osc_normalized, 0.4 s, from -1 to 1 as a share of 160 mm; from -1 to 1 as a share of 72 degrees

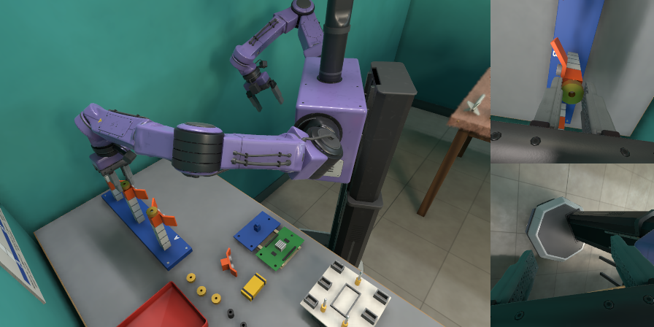R 253 -221 192, -49 -1 -87, -86 16 48, 94. L 601 296 189, -1 0 -100, 50 87 0, 27. Base. Camera 87 804 758, 21 -74 -64, -97 -22 -6

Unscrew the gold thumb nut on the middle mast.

[0.000, 0.000, 0.000, 0.000, 0.000, 0.000, -1.00, -0.001, 0.005, 0.001, 0.005, 0.002, 0.699, 1.00, 0.000, 0.000, -0.001]
